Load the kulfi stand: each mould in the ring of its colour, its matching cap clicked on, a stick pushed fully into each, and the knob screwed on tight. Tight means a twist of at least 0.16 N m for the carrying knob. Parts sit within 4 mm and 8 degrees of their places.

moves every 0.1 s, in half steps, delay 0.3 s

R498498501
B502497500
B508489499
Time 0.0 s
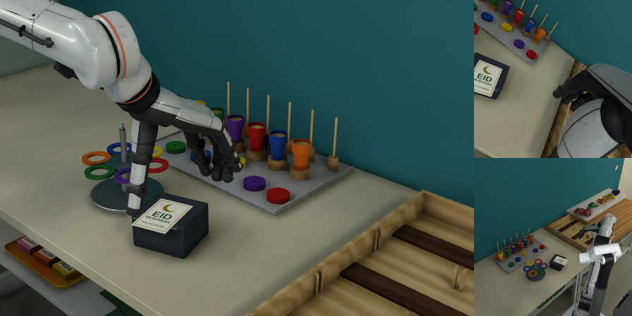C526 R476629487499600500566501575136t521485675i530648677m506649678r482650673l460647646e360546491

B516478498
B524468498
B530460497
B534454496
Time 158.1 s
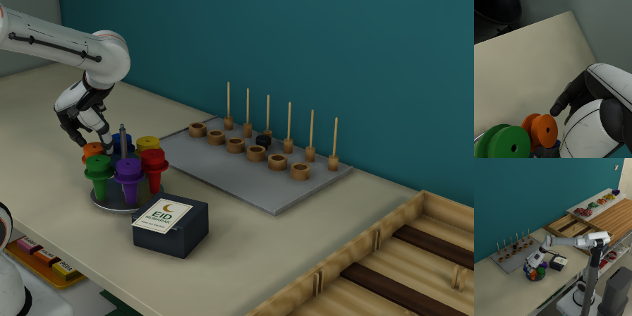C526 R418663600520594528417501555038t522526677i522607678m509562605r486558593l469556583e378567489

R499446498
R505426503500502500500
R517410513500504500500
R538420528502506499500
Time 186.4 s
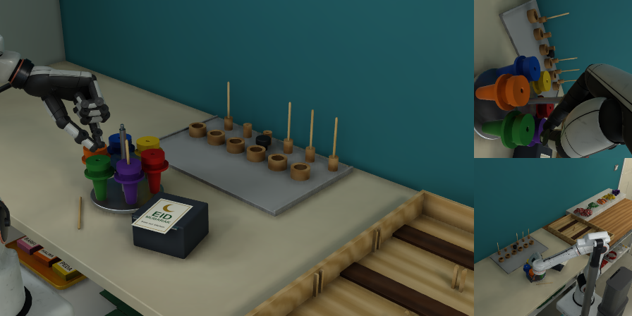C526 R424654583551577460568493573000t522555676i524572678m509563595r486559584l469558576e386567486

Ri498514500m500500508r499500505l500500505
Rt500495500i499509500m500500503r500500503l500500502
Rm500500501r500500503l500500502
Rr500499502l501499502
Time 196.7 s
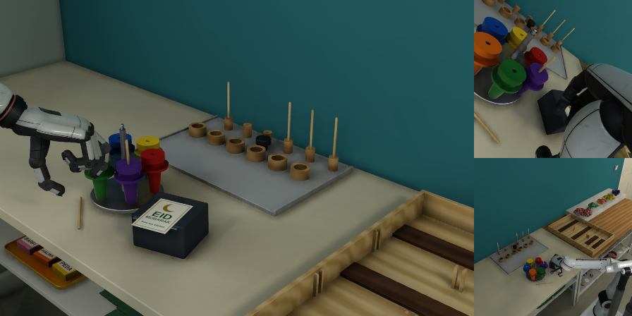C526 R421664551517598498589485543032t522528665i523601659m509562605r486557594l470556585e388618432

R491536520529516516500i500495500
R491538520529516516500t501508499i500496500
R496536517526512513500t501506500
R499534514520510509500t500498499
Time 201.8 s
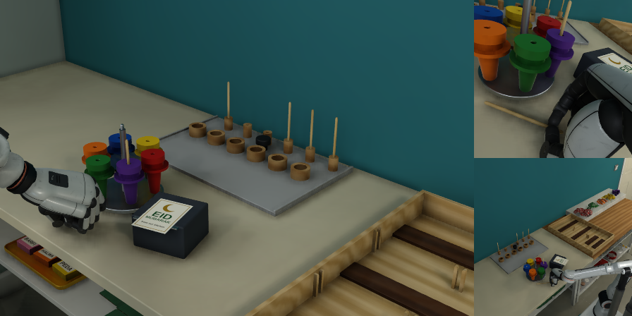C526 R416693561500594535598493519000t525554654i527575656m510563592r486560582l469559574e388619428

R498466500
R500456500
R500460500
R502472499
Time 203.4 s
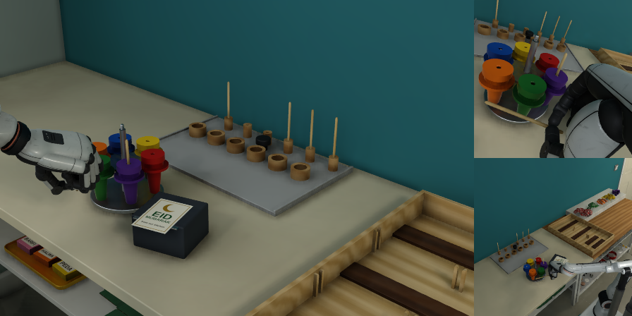C526 R417673563508596528594483531000t525555654i526575657m509562596r486559585l470557577e388619428

R502468515485478476500i500497499m500500499r500500499l500500499
R502468515487478476500t501504498i501496498m500501498r500501498l500501498
R502468515487478476500m500501497r500501497
R503466513487478476500m500501497l500501498
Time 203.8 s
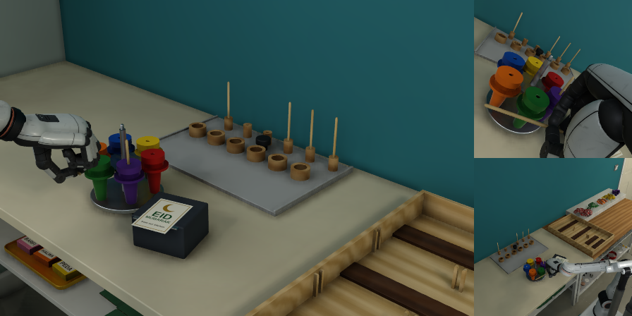C526 R418665566522596518582471549000t525555654i526575657m509562596r486559585l470557577e389618431

R503468513485478476500
R503470511485478476500
R504472509485478476500
R504472509487478476500
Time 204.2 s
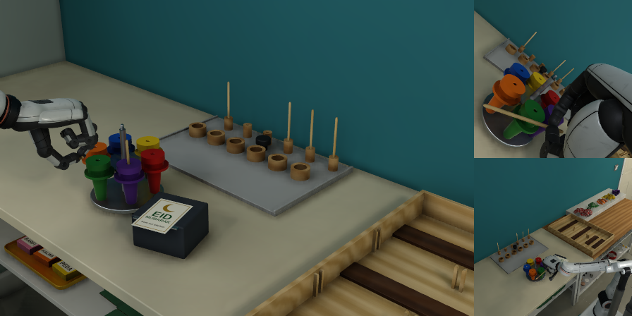C526 R420658570537592513567464565000t525555654i527575657m509563592r486560583l469559575e389618434

R501470511487478476500
R502470509487478476500
R502470509485476476500
R504470509485478478500
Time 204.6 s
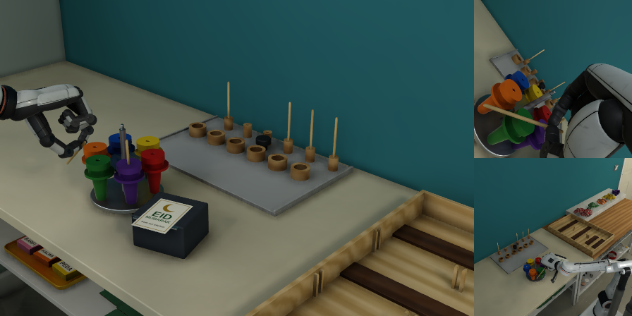C526 R421651573552585510548462579000t525555654i527575657m509563592r486560582l469559574e389618435

R504472509487478478500
R504474509487478476500
R504472509487478476500
R503472511485478476500
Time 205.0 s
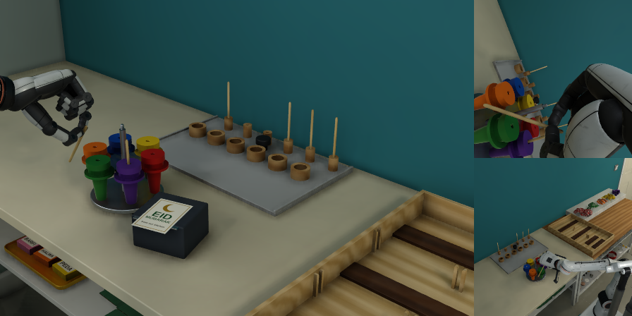C526 R421644575565575510526465590000t525555654i527575657m509563592r486560582l469559574e389618434

R506472510485478476500
R506472508487478478500
R507470506487478478500
R504470507487478476500
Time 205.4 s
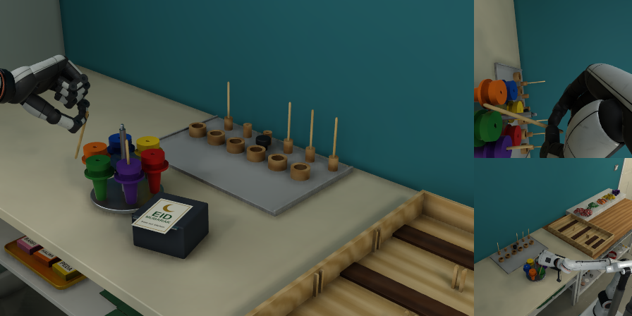C526 R422637578576563514504473596000t525555654i527575657m509563592r486560582l469559574e389618434

R504470509485478476500
R504472509485478478500
R506478508487478478500
R507496506488480481500
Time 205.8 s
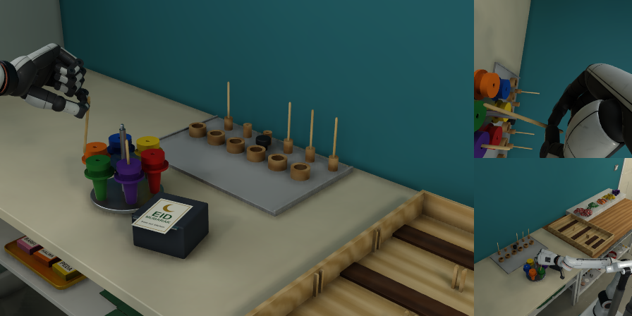C526 R423630581584550521484485598000t525555654i527575657m509563592r486560582l469559574e389618432

R505516503491484485500
R504528501496492491500
R502524499
R500514498500498500500t501503499i500498499
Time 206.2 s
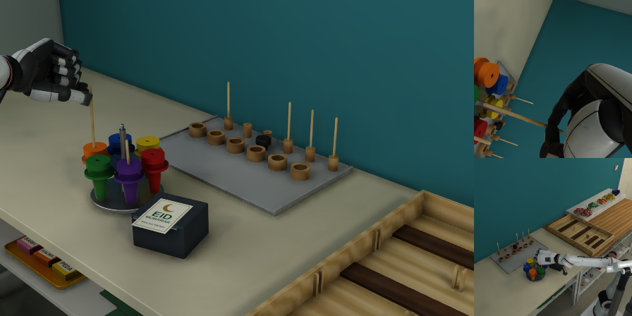C526 R424628584587538531467500594000t525555654i527575657m509563592r486560582l469559574e388618431

Rm500499502r500500501l501499501
R500498498500500502500m500499503r500500502l501499502
Rm500499503r500499502
Rm500500503r500499502l501499502
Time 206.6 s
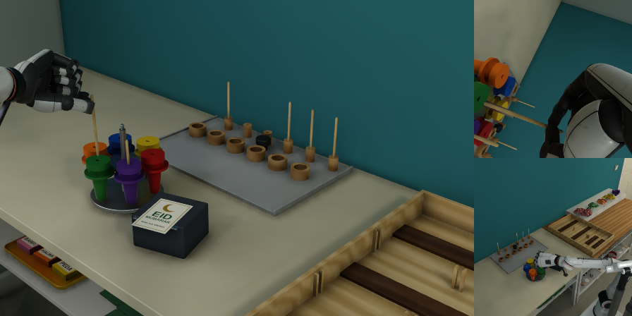C526 R424632584587537532465502594000t525555654i527575657m509563592r486560582l469559574e388619430

R502500499
R502504500500500498500
R502510500501500496500
R500516500501500496500
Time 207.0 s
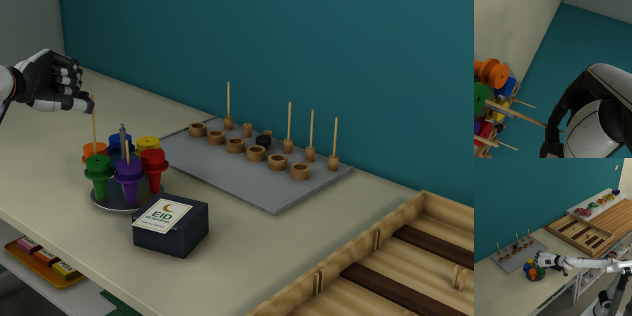C526 R424632584587537532465501594000t525555655i526575657m509562595r486559585l470557577e388619430

R500518498
R500516498500500498500
R502510499
hold
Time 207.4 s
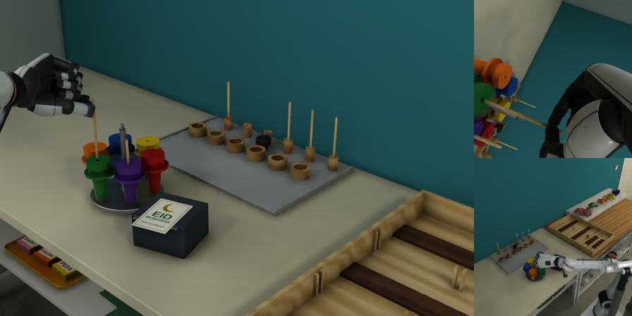C526 R424634584588535532465502594000t525555655i526575657m509562596r486558585l470557577e388619430

hold
hold
R500510498
R500522498
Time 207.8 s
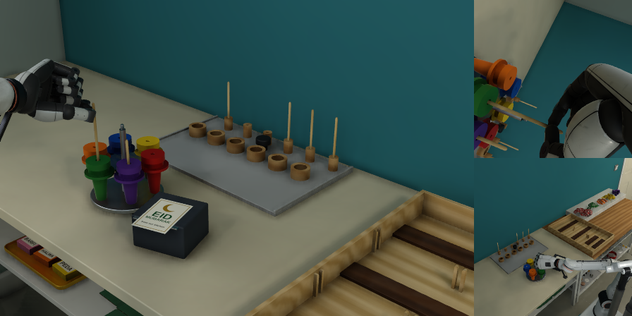C526 R424636584588534532465502594000t525555655i526575657m509562596r486558585l470557577e388619429

R500536500
R500546502
R500550500
R499548498
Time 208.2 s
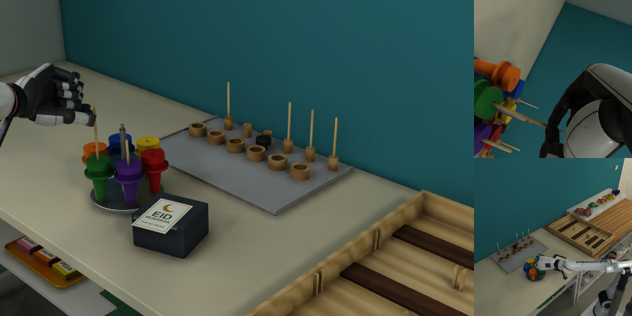C526 R424640584588535532465502594000t525555655i526575657m509562596r486558585l470557577e388619429

R499542496
R500538498
R502528499t500503498
R502520499
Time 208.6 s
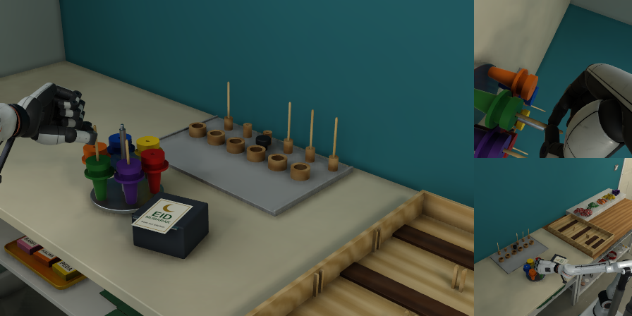C526 R424651584588534532465502594000t525555655i526575657m509562596r486558585l470557577e388619429

R500510498
R500504498
hold
hold
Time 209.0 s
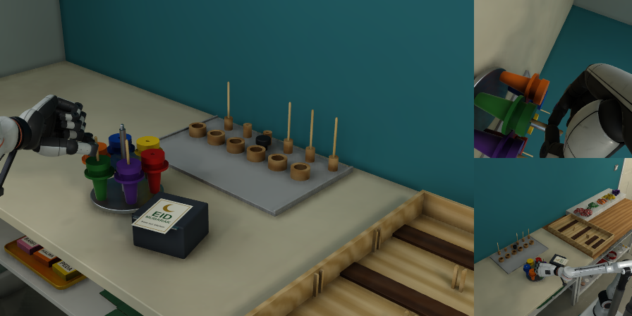C526 R424656584588534532465502594000t525555654i526575657m509562596r486558585l470557577e388619430

Rt500502499i500498499
Rt500501500i500499500
Rt500499500i500501500
Rt500498500i500502500
Rt500497500i500503500
Rt500494500i499507500m500500503r500499503l500499502
Rt500492500i498510499r500498504
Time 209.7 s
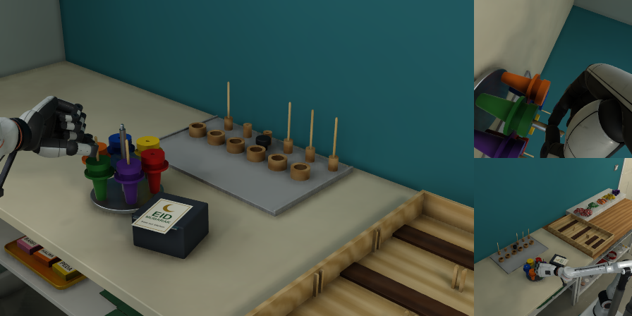C526 R424656584588535532465502594000t524555654i526575657m509562596r486558585l470557577e388619430

Rt500495500m500500503r500498504l500499502
Rm500500503r500500503l500500502
Ri500501500m500500503r500500503l501500502
Rm500500503r500500503l501500502
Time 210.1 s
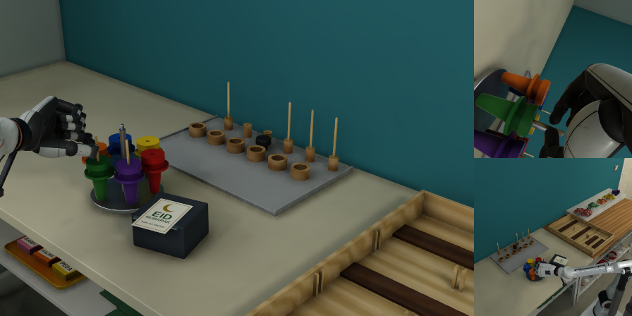C526 R424656584588535532465502594002t524549654i526582657m509562599r486557588l470556579e388619430

Rm500500503r500500503l501500503
Rm500500503
Rl500500502
Rm500500502
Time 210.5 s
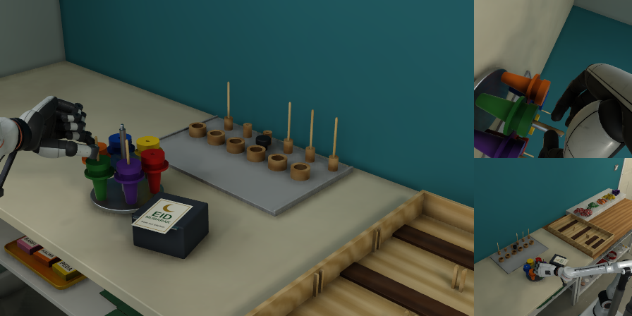C526 R424656584588535532465502594007t524546654i525587656m509562602r486557592l470556581e388619430

Rl500500501
R500494498e500494500
R500482498e500484500
R502472499e500472500
R502462499e500464500
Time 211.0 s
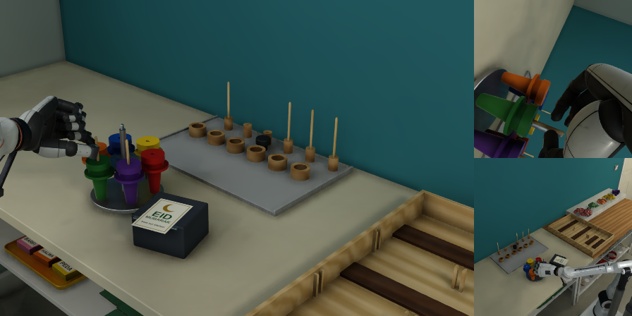C526 R424656584588535532465502594007t524546654i525587656m509562605r486557594l470556584e388619430

R500454498e500460500
R500448498e500460500
R500454498e500460500
R502456499e500460500
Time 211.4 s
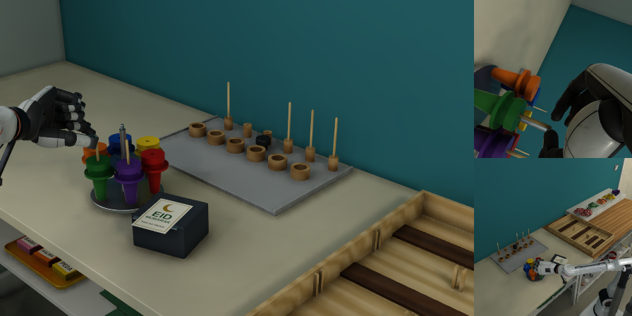C526 R424648584588534532465502594007t524546654i525587656m509562605r486557594l470556584e388611430

R502460499e500460500
R500460498e500460500
R500460498e500460500
R500460498e500460500
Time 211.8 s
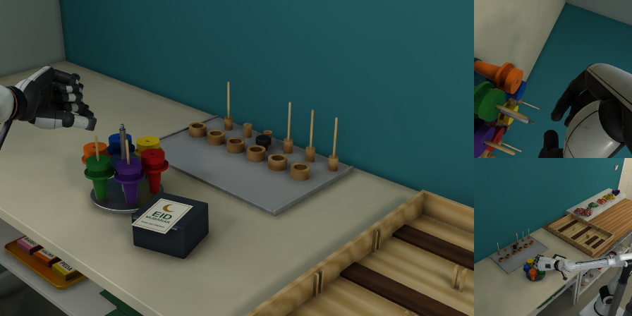C526 R424639584588535532465502594007t524546654i525587656m509562605r486557594l470556584e388604429

R502458499e500458502
R502458499e500458502
R500458498e500458500
R500460498e500458500
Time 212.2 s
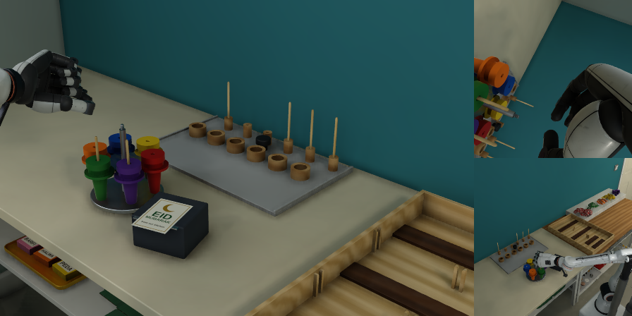C526 R424629584588535532465502594007t524546654i525587656m509562605r486557594l470556584e388593429

R500456498e500458500
R502456499e500460500
R502458499e500460502
R500460498e500458502
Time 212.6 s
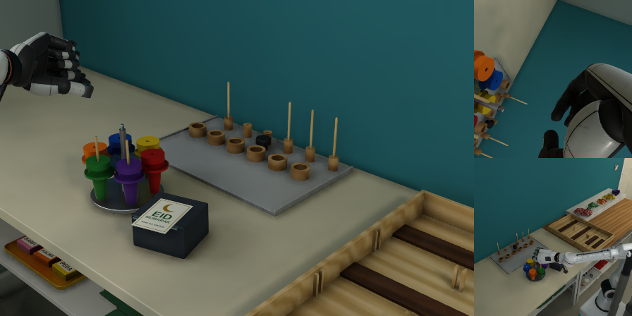C526 R424621584588535532465502594007t524546654i525587656m509562605r486557594l470556584e388586429

R500460498e500458502
R500464498e500458502
R502474499e500462502
R502486499e500478502
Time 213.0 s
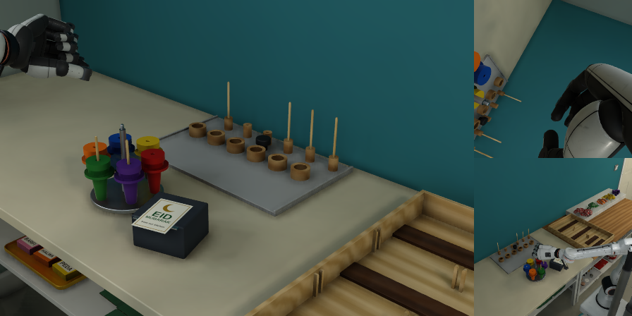C526 R424611584588535532465502594007t524546654i525587656m509562605r486557594l470556584e388575429

hold
hold
hold
hold
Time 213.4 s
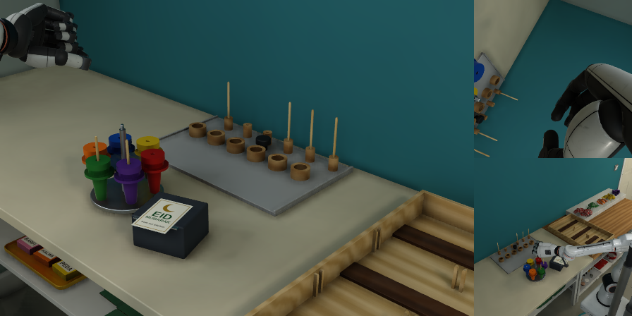C526 R424608584588535532465502594007t524546654i525587656m509562605r486557594l470556584e388569430

R500498498
B504501500
B516502500
B531504500
B544506500
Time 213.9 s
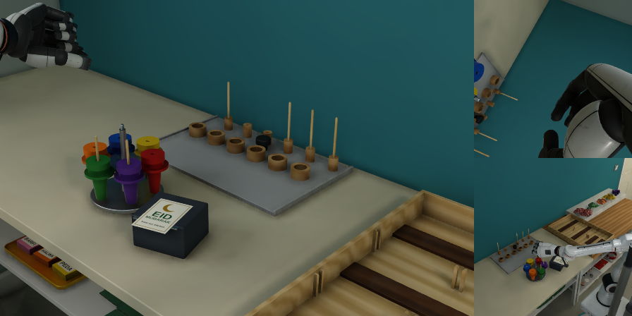C526 R424608584588535532465502594007t524546654i525587656m509562605r486557594l470556584e388570430

B551508500
B550508500
B544506500
B532504500
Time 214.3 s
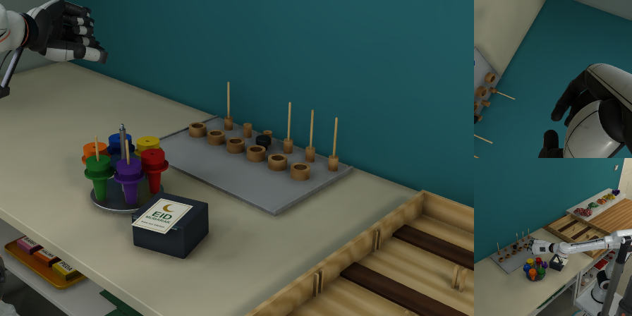C526 R433608597588534532465502594007t524546654i525587656m509562605r486557594l470556584e395570440

B518503500
hold
hold
hold
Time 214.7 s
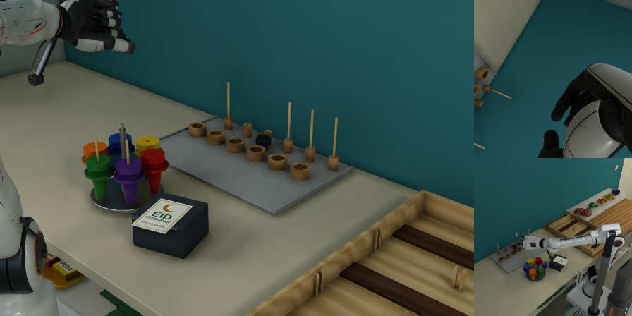C526 R443608612588535532465502594007t524546654i525587656m509562605r486557594l470556584e406570456

hold
hold
hold
hold
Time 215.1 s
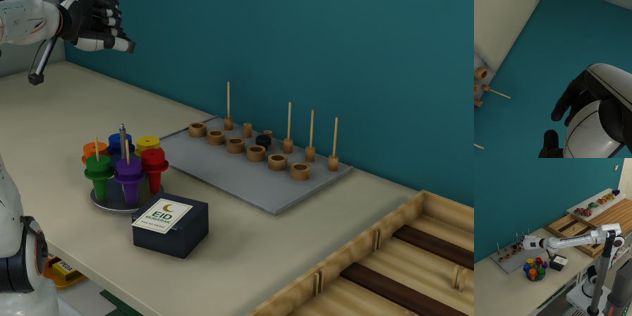C526 R443608611588535532465502594007t524546654i525587656m509562605r486557594l470556584e407570457

Rt500499503i499503504
Rt500488513i497516516
Rt499466522i495539522
Rt498449518i496552514
Rt499454508i500538504
Rt499472500i502519499
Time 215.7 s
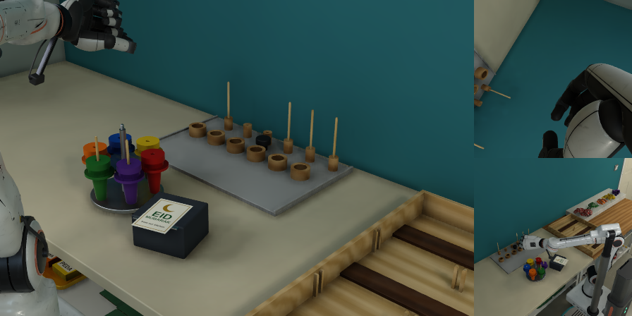C526 R443608611588535532465502594012t524544659i524592663m509562606r486557594l470556584e407570457

Rt499488498i501509498
Rt499495499i500505499
hold
hold
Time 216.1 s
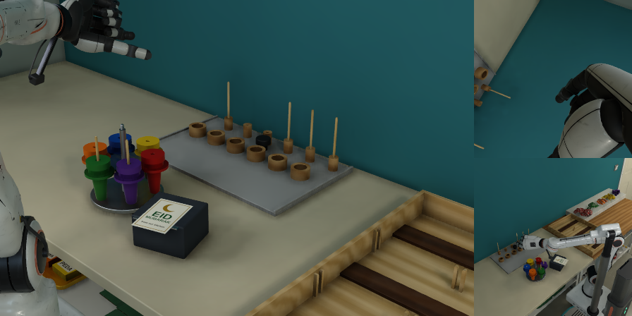C526 R443608611588535532465502594095t522487676i522644677m509562606r486557594l470556584e407570457

R502500499t500502501i500499501
R505504505498500501500t500508501i500495501
R509512513493500504500t500513501i500489501
R518524527484502506500t500512500i500486501
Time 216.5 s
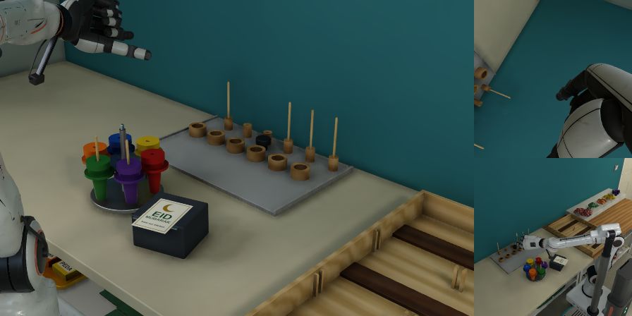C526 R443608611588535532465502594099t522484675i521647677m509562606r486557594l470556584e407570457

R527536542477502509500t500512500i500487500
R534548560476500515500t500513500i500488500
R537558573475496518500t500514500i500487500
R535558581477492519500t500514500i500487500
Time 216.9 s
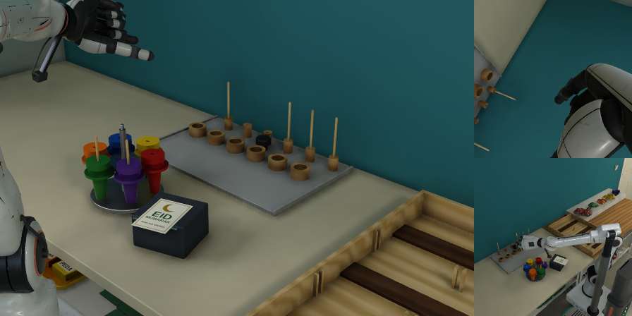C526 R445611614587539529466507594081t522497677i521636678m509562606r486557594l470556584e406569462

R534554585483488520500t500512500i500487500
R541546584489486520500t500511500i500488500
R549542584496484517500t500510500i500488500
R548540582502484517500t500509500i500488500
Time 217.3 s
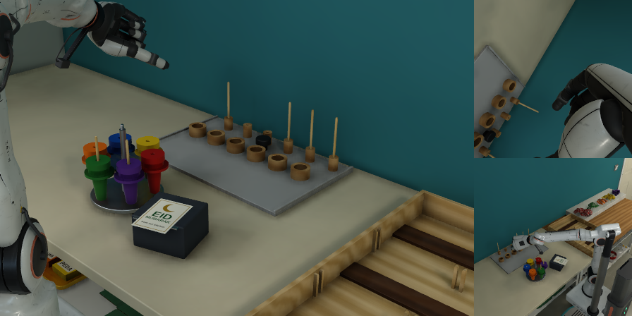C526 R452624630581554521463521590057t522513676i522619678m509562606r486557594l470556584e406568484

R545540583506484516500t500509500i500488500
R549536582509484515500t500509500i500488500
R556532580511484513500t499510500i500488500
R568526575516486510500t499510500i500489500
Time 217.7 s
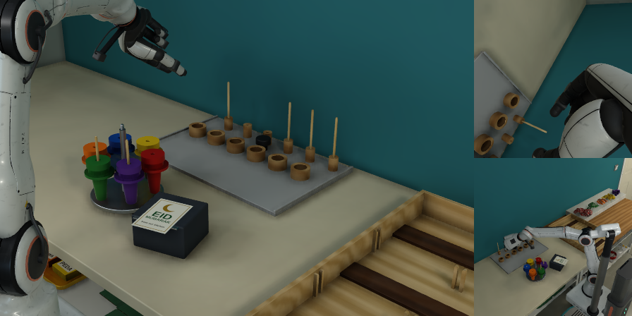C526 R460635649571566524451522584036t522526677i522604678m509562606r486557594l470556584e412572506

R578520569521488507500t500510500i500495500
R583516564525490506500t500502500
R583516562526490504500t501503499i501495499m500500498r499500499l500500499
R573518553522492503500t500501500i500498500m499500500r499500500l501500500
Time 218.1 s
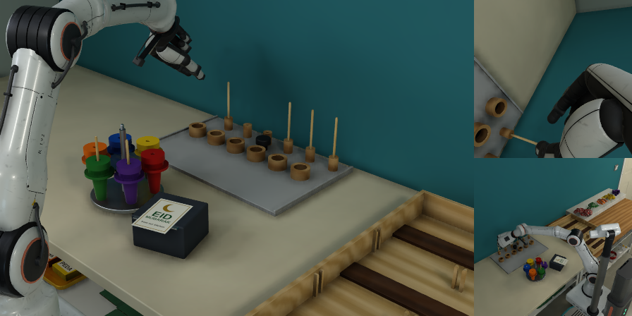C526 R472643668561571535441512580017t521537677i522590678m509562606r486557594l470556584e422581523

R557520543520494503500t500504500i500499500
R532518527r500500501l500500501
R514518510507498498500t499500500i500499500
R502508500504498499500t500503499i500496499m500500498r500501498l500500499
